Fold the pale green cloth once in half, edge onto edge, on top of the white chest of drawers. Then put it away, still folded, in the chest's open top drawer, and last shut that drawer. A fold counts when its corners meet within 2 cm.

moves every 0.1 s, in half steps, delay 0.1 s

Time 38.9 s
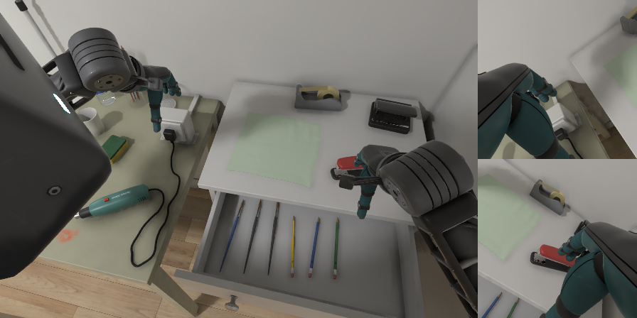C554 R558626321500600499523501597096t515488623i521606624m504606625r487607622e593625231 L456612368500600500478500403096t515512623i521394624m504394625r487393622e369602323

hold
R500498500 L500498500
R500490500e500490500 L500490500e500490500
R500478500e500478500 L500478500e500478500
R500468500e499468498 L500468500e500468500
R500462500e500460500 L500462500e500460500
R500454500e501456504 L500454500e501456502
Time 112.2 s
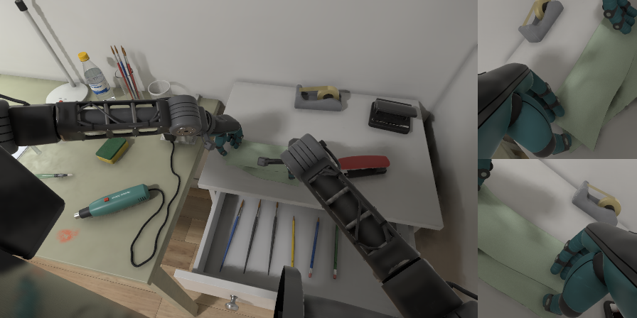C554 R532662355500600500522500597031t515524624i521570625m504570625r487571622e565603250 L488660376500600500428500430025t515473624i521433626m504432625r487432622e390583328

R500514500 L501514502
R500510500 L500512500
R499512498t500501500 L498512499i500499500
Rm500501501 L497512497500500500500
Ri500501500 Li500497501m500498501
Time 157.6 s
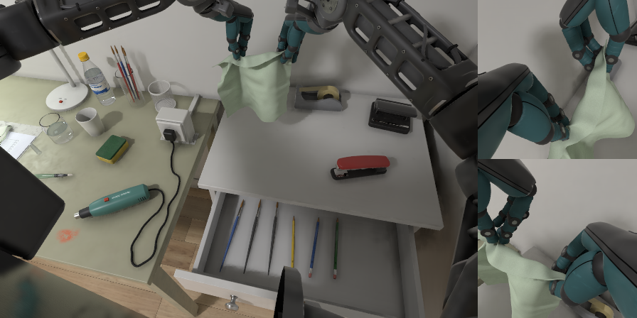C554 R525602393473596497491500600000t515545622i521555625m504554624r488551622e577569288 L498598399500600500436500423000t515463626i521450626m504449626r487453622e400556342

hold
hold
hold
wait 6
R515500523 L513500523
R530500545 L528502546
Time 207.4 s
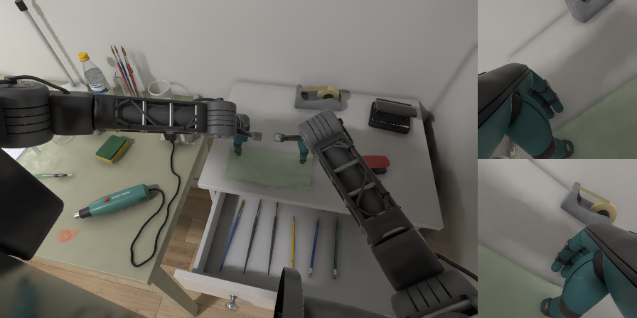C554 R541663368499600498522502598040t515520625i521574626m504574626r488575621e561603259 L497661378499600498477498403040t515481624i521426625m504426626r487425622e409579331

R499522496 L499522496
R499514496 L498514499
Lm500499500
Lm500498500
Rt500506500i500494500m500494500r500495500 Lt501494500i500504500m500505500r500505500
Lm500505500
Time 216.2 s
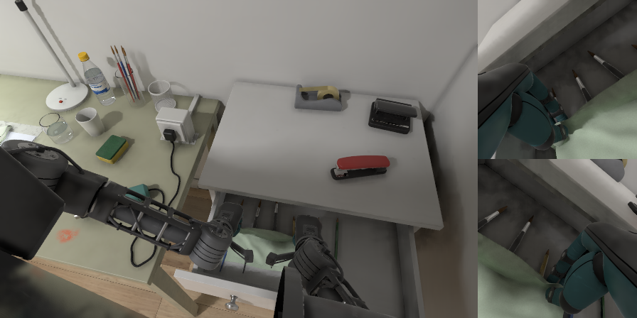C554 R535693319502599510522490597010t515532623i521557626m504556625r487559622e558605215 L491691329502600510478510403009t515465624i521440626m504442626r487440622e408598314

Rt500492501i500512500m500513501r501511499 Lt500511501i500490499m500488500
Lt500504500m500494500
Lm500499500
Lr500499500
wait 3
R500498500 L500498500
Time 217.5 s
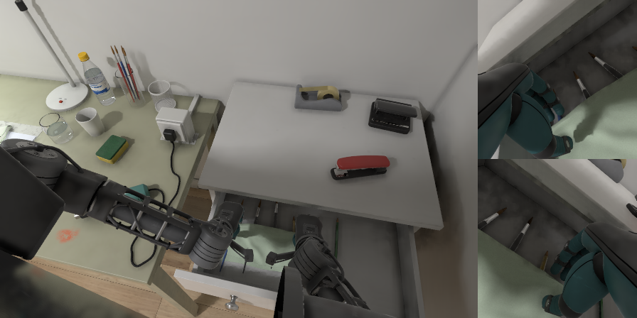C554 R535691319502599510522490597030t515524624i521569626m504569626r488570621e558605215 L491689329502600510478510403030t515476624i521430625m504431625r487430622e407598315

R501464496498500501500e526486495 L499464498498500501500e491484519
R500444492e535478492 L498444494e481482522
R499426490498500501500 L499430490496500501500e478480523
R495424485496500501500 L498424486496500501500e480478523
R497426482496500501500 L497422484496500501500e481478522
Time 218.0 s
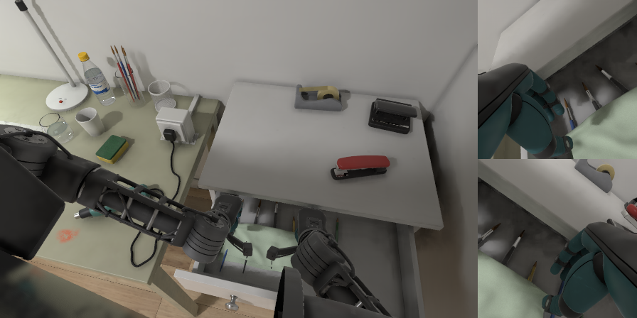C554 R535675317502600508522492597030t515524624i521569626m504569626r488570621e567599212 L491674326501600507477507403030t515476624i521430625m504431625r487430622e402593321

R497434470500500500500 L492424481494500502500e481480520
R497444455502500499500 L488426474492500502500e480482516
R496452437504500499500 L482426466490500503500e479482514
R499456432504500499500 L479430463492500502500e481484512
R499472454 L487458477494500502500
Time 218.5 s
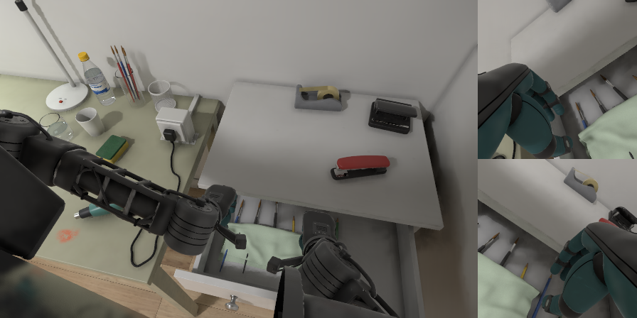C554 R534661305502600510522490597030t515524624i521569626m504569626r488570621e572591203 L488655320500600501477501403030t515476624i521430625m504431625r487430622e398588325

L496486493
hold
hold
hold
hold
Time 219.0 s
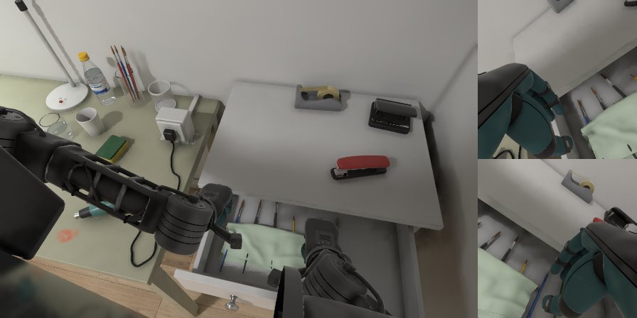C554 R534658301502599510522490597030t515524624i521569626m504569626r488570621e574586199 L486651317500600500477499403030t515476624i521430625m504431625r487430622e396587325

R521524506492496500500t500497500i500503500m500504500r500503500 L491518505495512504500t500503500i500497500m500497500r500497500
R542546515484490503500t500495500i500506500m500506500r500506500 L483534511487524506500t500506500i500494500m500494500r500494500
R550550521480488504500t500494500i500506500m500506500r500506500 L482536518485528506500
R545544518478490502500t500495500i500505500m500504500r500505500 L484530515486530508500t500505500i500496500m500495500r500495500
R537540514478490502500t500495500i500504500m500505500r500505500 L484528511486530508500t500505500i500496500m500496500r500496500
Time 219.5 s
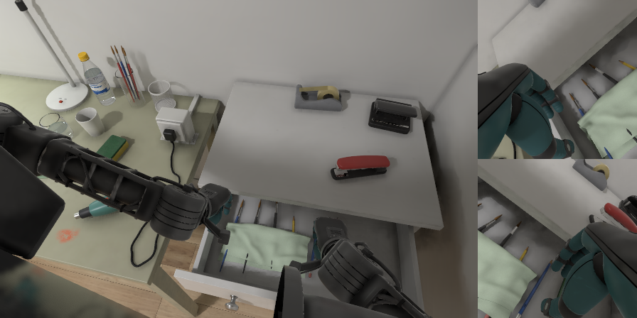C554 R542667304500600498516502599041t515519624i521575626m504575626r488576621e580585206 L483658320494599492461490408041t515481624i521425626m504425625r487424622e392585327

R531534514480488502500t500495500i500504500m500505500r500505500 L488524510485528506500t500505500i500495500m500495500r500495500e488476516
R526526511480488502500t500494500i500505500m500505500r500505500 L490522507486528508500t500505500i500494500m500495500r500495500e494474516
R521522508478490504500i500505500m500504500r500504500 L493516506486530508500t500504500m500496500r500496500
R514516506478490504500t500495500i500506500m500505500r500505500 L495510506484530509500t500505500i500495500m500495500r500495500
R508508506482488503500t500496500m500505500r500505500 L497508503486526508500t500505500i500496500m500495500r500495500
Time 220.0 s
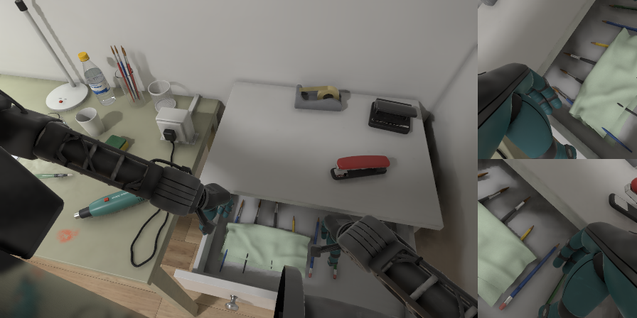C554 R550675306499598478506522597056t515512624i521582626m504582626r488583621e585584218 L480663321482597481439475425055t515488624i522418626m504418625r487418622e389579331

R504502505488492501500t500486500i500514500m501514500r500513500 L501504502491516505500t500514500i499486500m500486500r500486500
Rr500512500 Lt500513500
hold
Rr500503500
hold
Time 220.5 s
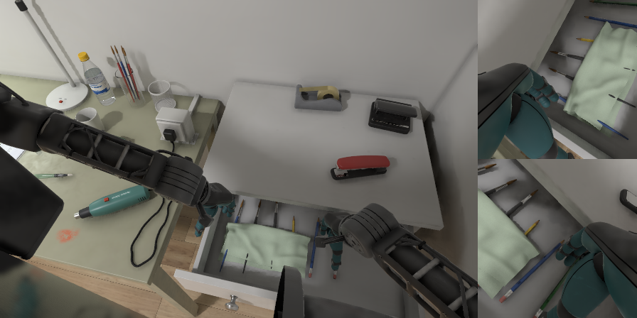C554 R551676307499596471501529596084t515497624i521597626m504597626r488597621e587585223 L479664321478595478433468433085t515503624i521403626m504404626r487403622e390576332

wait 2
R485504500508504500500 L503514495507494494500t500496501i500501500m500501500r500501500
R471510500516506499500 L508530491514488490500t500492501i500504501m500502500r500502500
R464514498520506498500 L508538485516486489500t500498500i500501500m500501500
R469512501520506496500 L511534488517488489500t500495500i500502500m500501500r500502500
R473514502518506497500 L510532491517488487500t500501500i500498500e504532478
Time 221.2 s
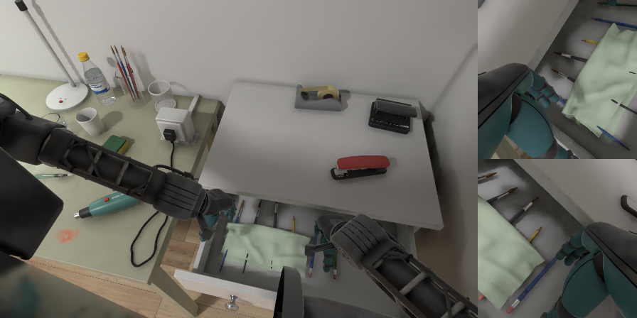C554 R545678307499598482505518598085t515497624i521597626m504597626r487597621e581589218 L481670320486598486437480425078t515499625i521406626m504405625r487405622e390583327

R475516501518506499500t500499500m500501500r500501500 L508532491517486487500t500495500i500502500m500503500r500502500
R479518500520506498500 L506532492517486489500t500500499i501500500m500501500
R481518499520506498500 L505532490516486489500t500495500i500503500m500501500r500502500
R485520498520506498500 L504532493515486487500t500501500i500498500m500501500
R487520500520508498500i500501500 L503530495517488487500t500496500i500502500m500503500r500502500
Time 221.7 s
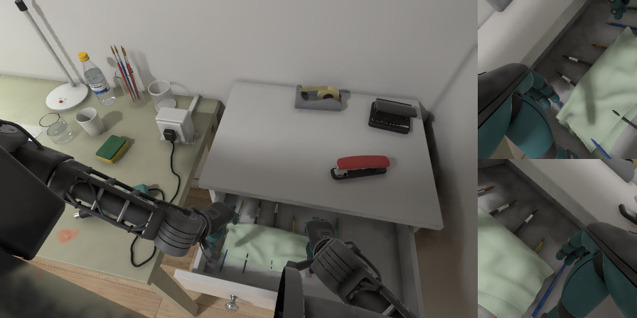C554 R539682308500600498510502599086t515496624i521597626m504597626r487598621e573594211 L484678318496600498445497416074t515496625i521407626m504407625r487407622e391591321

R491520498518508499500 L500528494517488489500t500503500
R495520497516506499500 L498528494516488489500e511524474
R499524498510502499500 L499528498510492493500
R499526498504500499500 L502528499
R499524502 L502526499
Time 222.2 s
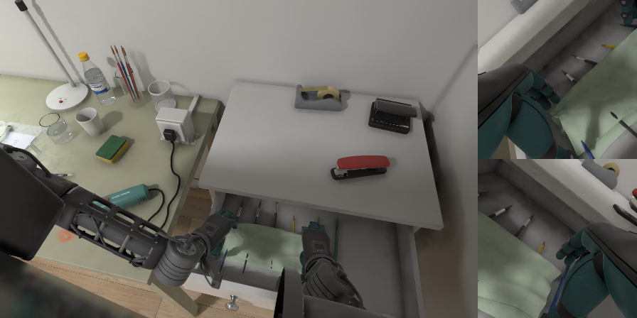C554 R537688308501599513515487598087t515496624i521598626m504597626r487598621e561599204 L484686318506599512455513412073t515497625i521408626m504409626r487409622e393598314

R501522502 L500522500
R500520500e492506507 L498518501
R500516500e493506504 L500514500
R500514500e492506502 L500512500
R500510500e494504502 L500512500
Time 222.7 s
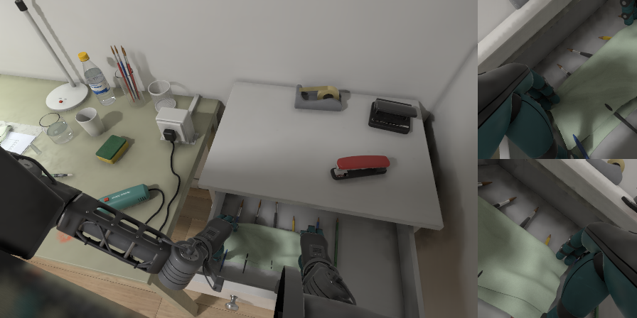C554 R537694308502599514515486598087t515496624i521598626m504597626r487598621e557602205 L484692318506599512455514412073t515497625i521408626m504409626r487409622e395600312

R499510498e494502502 L500510500
R501512498e494504500 L499506498
Rt501502501e493504498 Lt501497500m500501500r500504500
Rt502502501 Lt501491500i500503500m500503499
Rt502503501 Lt501485500i500507500m500505499
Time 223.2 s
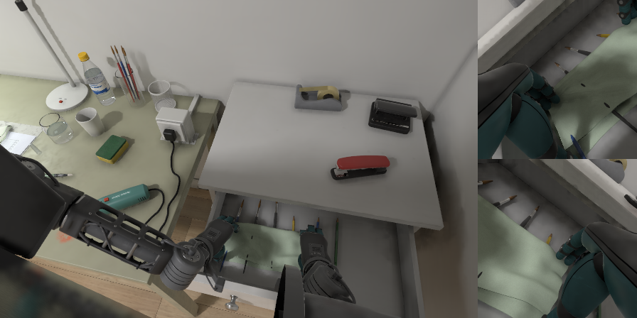C554 R537694309501599513515487598089t514494624i521598626m504597626r487598621e558602206 L485693318506599512455513412072t514497625i521408626m504410625r487411622e396600311

Lm500505500r500503500
Rt501503501 Lt501493500i500505500m500505501r500505500
R499510496504502499500 Li500504499m500506500r500508500
Rt501503501 Lm500505500r500508500
Li500503500m500505500r500507500
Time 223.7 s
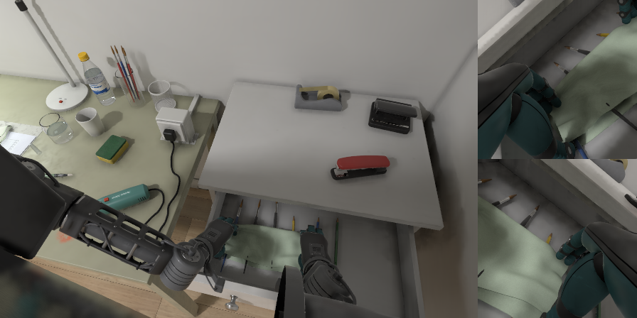C554 R537694309501599512515488598088t514494624i521598626m504597626r487598621e558602206 L485694318506599512455513412051t515484625i521418625m504418625r487419622e396600311

Rt501504501i500499500r500495500 Lr500505500
Rt501508502i500496501m500498500 Lm500503500r500504500
Rt501512502i500494501m500497500 Li500501500
Li500502500m500502500r500502500
Rt501513502i500496501 Lr500502500
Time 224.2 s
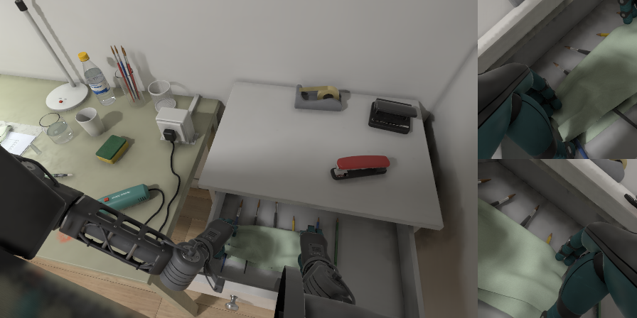C554 R537694308501599512515488598083t514497625i521593626m504595626r488594621e558602206 L485694318506599512455514412047t515483625i521420626m504423625r487426622e396600311

Rt501511501i500498500m500499500r500499500
Rt501508501i499500500 Lm500501500r500502500
Lt500499500i500501500
Rt501505501i500502500r500499500 Lm500501500
Rt501503500i500503499m500501500 Lm500501500
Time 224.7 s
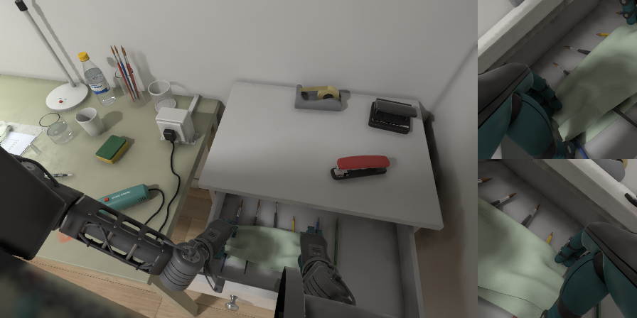C554 R537694308501599512515488598080t514498625i520592627m504594626r488593621e558602206 L485694318506599512455514412045t515483625i521422626m504424625r487428622e396600311

Rt501502500 Lr500501500
Rt501502500i500503499 Li500501500m500501500
Rr500499500 Lm500501500
hold
R501510496502500499500t501506501i500499500 L498502501498500501500t500501500i500499500m500499500r500498500
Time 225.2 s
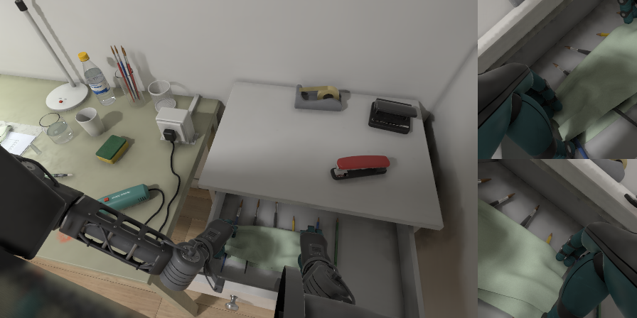C554 R537694309501599512515488598084t514496624i521595626m504595626r488592621e558602206 L485694318506599512455514412043t515483625i521423626m504426625r487430622e396600311

R501512496498500501500i500498500m500499500 L498502501496500501500t500506500i500494500m500493500r500491500
R499514498496500499500t501510501i500496501m500498500 L499504498495500504500t500510500i500491500m500489500r500487500
R499514496494500500500t501515501i500493501m500496500 L499504498495500504500t500512500i500490500m500487500r500487500
R499514496494500500500t502516501r500499500 L498504499494500502500t500510500i500494500m500492500r500490500
R501512498494500502500t502515501i500495500m500497500r500498500 L498506499494500502500t500508500
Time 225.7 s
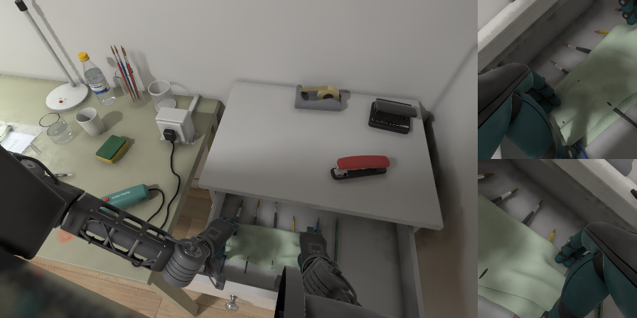C554 R537695308501600506515494599076t514500625i520590627m504592626r488591621e561602208 L485694318504600508455509411063t515491625i521413626m504413625r487416622e396600312

R499512498494500502500t502514501i500496500m500497500r500497500 L498506499495500504500t500505500i500501500m500501500
R501514498494500500500t502513500m500497499r500497500 L497506497495500504500m500501500
R499514496494500500500t501507500r500497500 Lt501500500i500499500r500504500
Rt501502499i500500499r500497500 L497504497498500501500t501493500i500501500m500501500
Ri501499499m500497500r500495500 Lt501487500i500504500m500503500
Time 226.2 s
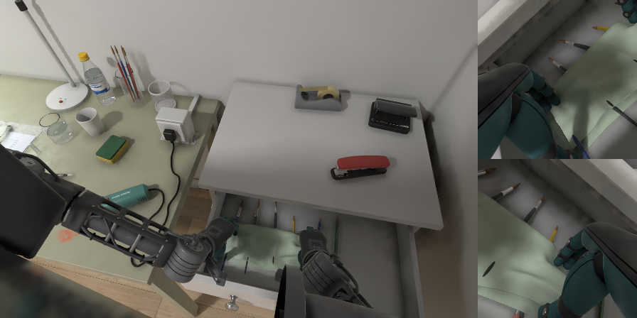C554 R537696308500600500515500599060t515512625i520585626m504589625r488587621e564601212 L484694317502600504454504411067t515494625i521412626m504412625r487415622e396600312

R500512492498500501500m500496500r500494500 L498504499t501484499i500507500m500504500
Ri500498500m500495501r500494500 Lt500489499m500505500r500503500
Ri500498500 Li500505499m500506500r500506500
R497512490m499496501r500497500 Lt500499500i500504499m500506500r500507500
Lt500501500i500503500r500507500
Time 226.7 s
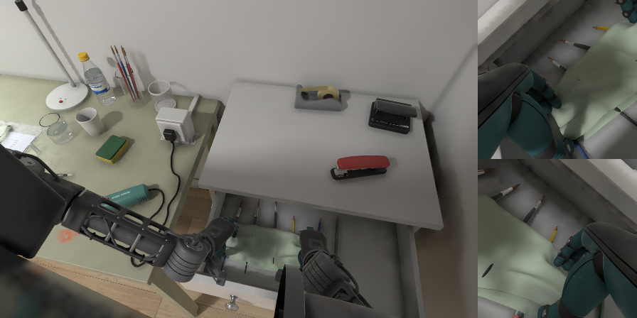C554 R537696308500600501515499599059t515511624i521584625m504586625r488579621e563601212 L484695318502600504454504411045t516480624i521420625m504419625r487421622e396600312

Li500502500m500504500
Lr500504500
Lt500501500
Rr500499500
Rt500499500 Lm500501501
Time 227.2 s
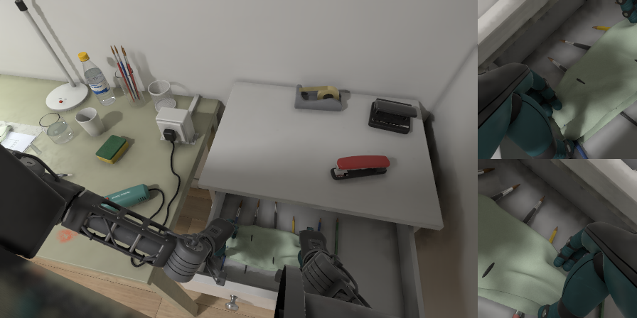C554 R537696308500600501515499599058t515511624i521583625m504586625r488578621e563601212 L484695318502600504454504411044t516481624i521422625m504422624r487427622e396600312

R499510490 L497500497t500501501
R499504490t500498500i500501500m500498500r500503500 L497496497t499504501i500498501m500498501r500496500
R499496490t500497500i500502500m500500501r500507500e513492502 L499488498t500507500i500496500m500495500r500491500
R500482494t500497500i500503500m500501500r500509500 L500476500t500508500i500495500m500494500r500490500e498490513
R500466500 L501466502
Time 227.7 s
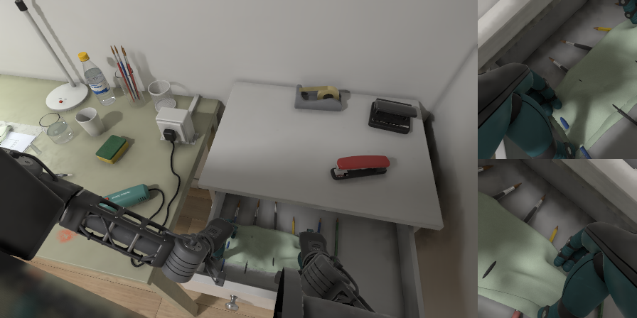C554 R537695307500600499515500599061t515509624i521584625m504585625r488582621e565601212 L484693317502600503454504411052t515486624i521419625m504419625r487421622e395599313

R500460500 L501460502
R502462499498500501500 L500458500499502502500
R505468503492498500500 L501460504492508507500
R506472505486494502500 L502462506486514510500e495468533
R509474503484492503500 L498462509484516511500e496462537
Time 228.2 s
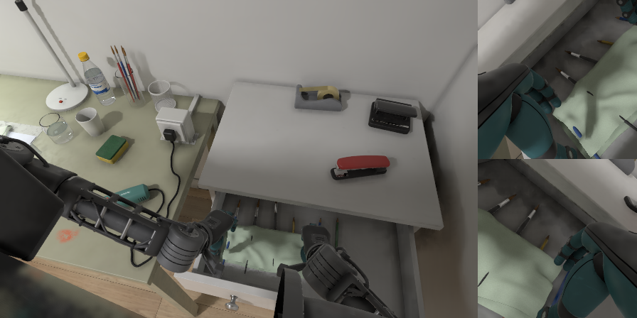C554 R537684307499600494514506599063t515508624i521586625m504586625r488587621e572596213 L484681318498600498450497414059t515490624i521416625m504416625r487416622e392593319

R515476500484494503500 L496462507484516511500
R517478501484494503500 L494462508484516511500
R522478504486494502500 L493462510484516511500
R526480503485494500500 L491462513485516513500
R527484500484494501500 L491464513485518513500
